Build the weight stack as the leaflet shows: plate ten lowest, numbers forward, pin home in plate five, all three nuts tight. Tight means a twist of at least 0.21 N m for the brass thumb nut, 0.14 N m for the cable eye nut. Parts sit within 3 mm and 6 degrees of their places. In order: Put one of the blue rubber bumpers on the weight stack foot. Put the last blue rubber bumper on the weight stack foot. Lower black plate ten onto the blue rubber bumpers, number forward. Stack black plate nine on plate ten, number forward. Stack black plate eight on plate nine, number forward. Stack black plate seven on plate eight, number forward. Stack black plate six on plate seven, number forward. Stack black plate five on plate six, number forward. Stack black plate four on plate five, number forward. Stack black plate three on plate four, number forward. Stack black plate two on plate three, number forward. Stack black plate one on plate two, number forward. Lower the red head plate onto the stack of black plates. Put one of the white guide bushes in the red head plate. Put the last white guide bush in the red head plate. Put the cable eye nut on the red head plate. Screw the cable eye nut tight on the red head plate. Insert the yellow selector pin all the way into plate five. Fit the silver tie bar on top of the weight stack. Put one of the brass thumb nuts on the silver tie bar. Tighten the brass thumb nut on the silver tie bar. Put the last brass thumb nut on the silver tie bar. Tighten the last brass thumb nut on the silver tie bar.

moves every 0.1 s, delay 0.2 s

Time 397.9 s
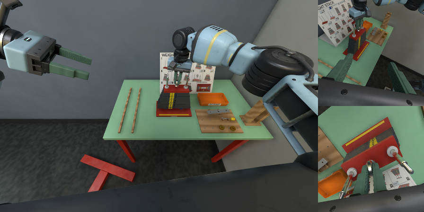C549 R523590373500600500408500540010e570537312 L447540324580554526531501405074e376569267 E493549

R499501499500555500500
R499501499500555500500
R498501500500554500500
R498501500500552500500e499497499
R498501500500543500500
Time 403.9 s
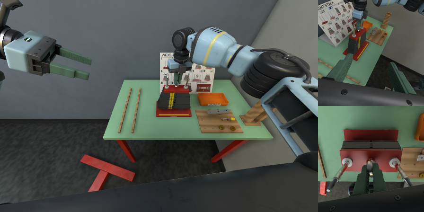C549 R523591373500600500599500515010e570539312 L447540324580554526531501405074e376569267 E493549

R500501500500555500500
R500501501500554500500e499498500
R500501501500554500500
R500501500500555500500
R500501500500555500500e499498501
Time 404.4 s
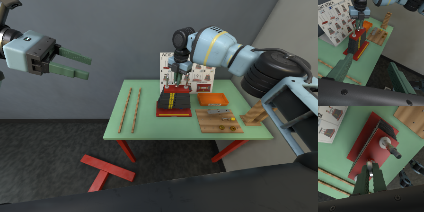C549 R523590373500600500564500423010e570538312 L447540324580554526531501405074e376569267 E493549

R500501500500555500500
R500501500500554500500
R500501500500554500500
R500501500499555500500e499498500
R500501500499555500500
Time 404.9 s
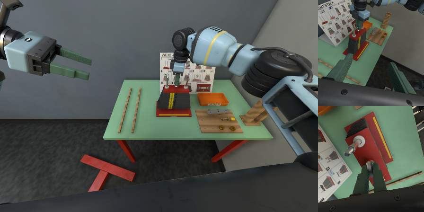C549 R523591373500600500468500405010e570538312 L447540324580554526531501405074e376569267 E493549

R500501499500554500500
R500501499500554500500
R500501499499555500500e498498500
R499501499499555500500
R499501500500554500500
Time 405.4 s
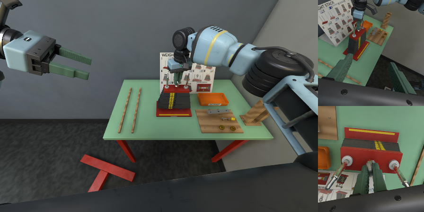C549 R523590373500600500402500479010e570538312 L447540324580554526531501405074e376569267 E493549

R499501500500554500500e500499500
R499501499500555501500
R499501499500555500500
R499501500499555500500e498498499
R499501500500555501500
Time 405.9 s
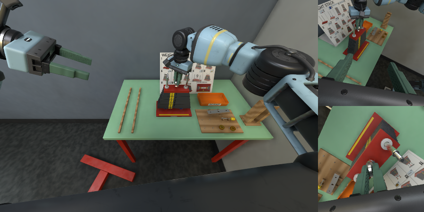C549 R523590373500600500431500573010e570537312 L447540324580554526531501405074e376569267 E493549

R499501500500554500500
R499501500500552500500
R499501500500543501500e501498500
R499501500500531500500
R499501500500517500500
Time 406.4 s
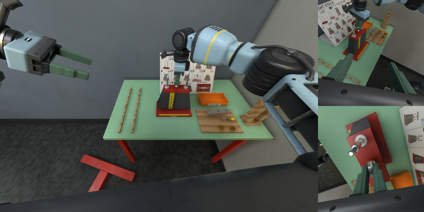C549 R523591373500600500526500597010e570537312 L447540324580554526531501405074e376569267 E493549

hold
hold
R499501500500500500534
hold
hold
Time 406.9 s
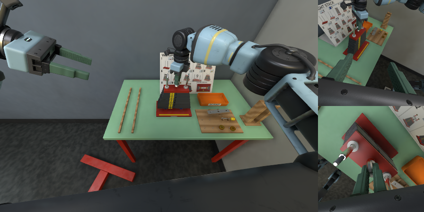C549 R523591373500600500553500585010e570536312 L447540324580554526531501405074e376569267 E493549

hold
hold
hold
R500500500500498500500
R500500500500488500500
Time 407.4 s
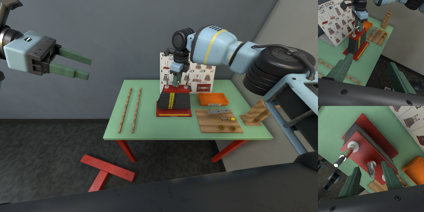C549 R523591373500600500553500585044e569536312 L447540324580554526531501405074e376569267 E493549

R500500500500476500500
R500500500500462500500
R500500500500451500500e500500500
R500500500500447501500
R500499500500446501500
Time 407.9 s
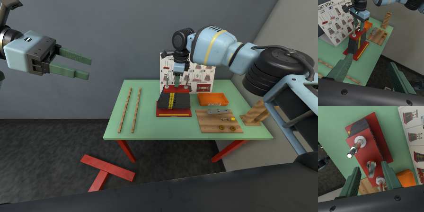C549 R523591373500600500511500599044e570537312 L447540324580554526531501405074e376569267 E493549

R500500500500445500500e500500500
R500500500500445500500
R499500500500446500500
R500500500500446500500
R500501500500445500500e499499500
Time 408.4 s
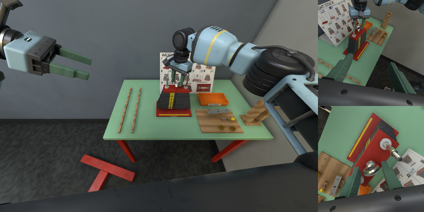C549 R523591373499600500421500562044e570537312 L447540324580554526531501405074e376569267 E493549

R500501500500445500500
R500499500500445500500
R500500500500446500500
R500500500500446500500e499499500
R500500500500446500500
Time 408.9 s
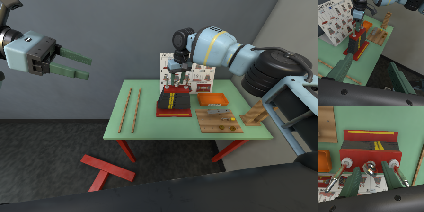C549 R523591373500600499407499464044e570538312 L447540324580554526531501405074e376569267 E493549

R500499500501445500500
R501501500500445500500
R501500500500446500500e500499500
R500500501500446500500
R500500501501445500500
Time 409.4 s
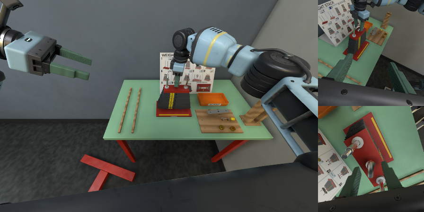C549 R523591373500600499482499402044e570539312 L447541324580554526531501405074e376569267 E493549

R500501500500445500500
R500500500500446500500e500498500
R499500499500446500500
R500499500501445500500
R500500500500445500500
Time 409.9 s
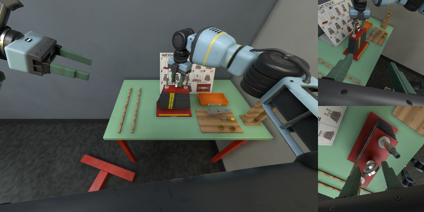C549 R523591373500600500575500434044e569539312 L447541324580554526531501405074e376569267 E493549

R500500500500446500500e500499500
R500500500500447500500
R501500500500457500500
R500501500500469500500
R500500500500483500500
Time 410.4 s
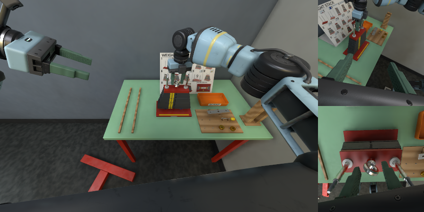C549 R523591373500600500596500527044e570539312 L447541324580554526531501405074e376569267 E493549

R500500500500494500460
R500500500500500500460
R500500500500501500463
hold
hold
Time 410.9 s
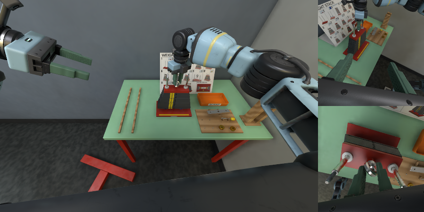C549 R523591373500600500588500547016e570540312 L447541324580554526531501405074e376569267 E493549

hold
R500500500500502500500
R500501500500511500500
R500501500500523500500e500497500
R500501500500538500500
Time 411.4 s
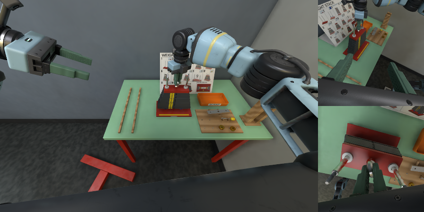C549 R523591373500600500590500544010e570540312 L447541324580554526531501405074e376569267 E493549

R500501500500549500500
R500501500500554500500
R500501500500554500500e500498500
R500501500500554500500
R500502500500555500500
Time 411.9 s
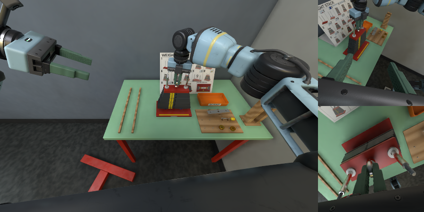C549 R523591373500600500594500465010e570539312 L447541324580554526531501405074e376569267 E493549

R500502500500555500500e499499501
R500502500500555500500
R499501500500555500500
R499501500500554500500
R499501500500554500500e499498500
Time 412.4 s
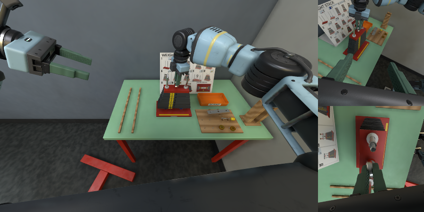C548 R523591373500600500518500402010e570538312 L447540324580554526531501405074e376569267 E493549

R500501500500555500500
R500501500500555500500
R500501500500555500500e500499500
R500502500500555500500
R499502500500555500500
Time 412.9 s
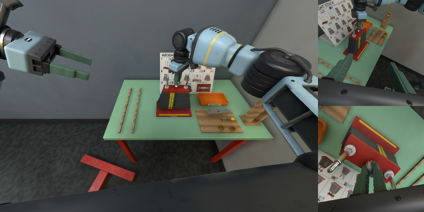C549 R523591373500600500425500434010e570538312 L447540324580554526531501405074e376569267 E493549

R499502500500554500500e499498500
R499502500500554500500
R499502500500555500500
R499502500500555500500
R499502500500555501500e500498501
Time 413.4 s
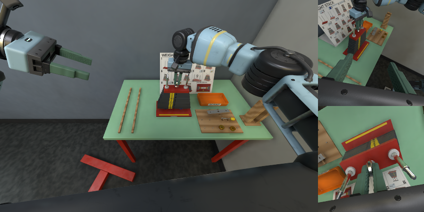C548 R523591373500600500405500530010e570537312 L447541324580554526531501405074e376569267 E493549

R499502500500554500500
R499502500500554500500
R499502500500555501500
R499501500500555500500e501499499
R499501500500553500500
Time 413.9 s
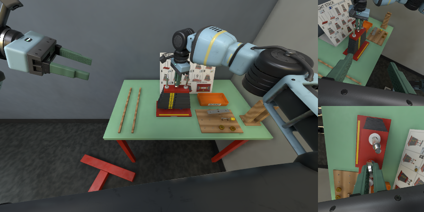C548 R523591373500600500476500597010e570537312 L447540324580554526531501405074e376569267 E493549

R499501500500543500500
R499501500500531500500
R499501500500517500500
hold
hold
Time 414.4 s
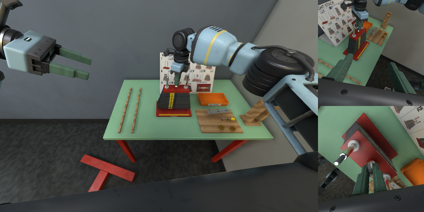C549 R523591373500600500552500586010e570537312 L447540324580554526531501405074e376569267 E493549

R499501500500499500534
hold
hold
hold
R500500500500498500500
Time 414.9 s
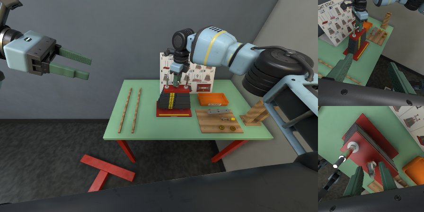C549 R523591373500600500553500585040e570537312 L447540324580554526531501405074e376569267 E493549

R500500500500488500500e501498499
R500500500500475500500
R500499500500460500500
R501500500500449500500e500498500
R501500500500443500500
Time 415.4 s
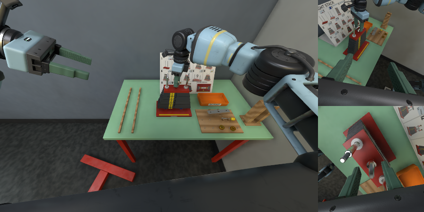C549 R523591373500600500529500596044e570537312 L447540324580554526531501405074e376569267 E493549

R500499500500442500500
R500501500500442500500
R499500500500442500500
R500500500500442500500e500499500
R500500500500442500500
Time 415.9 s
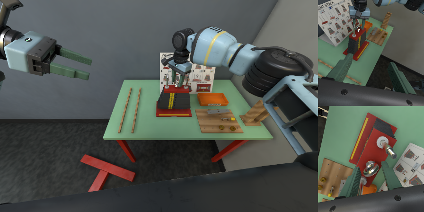C549 R523591373500600500430500572044e570538312 L447541324580554526531501405074e376569267 E493549

R500500500500442500500
R500501499499444500500
R500500500500454500500e500498500
R500500500500467500500
R500500500500483500500
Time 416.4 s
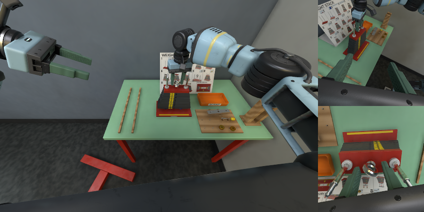C549 R523591373500600499403499474044e570539312 L447540324580554526531501405074e376569267 E493549

R500501500500495500460
R500500500500499500460
R500500500500500500460
hold
hold
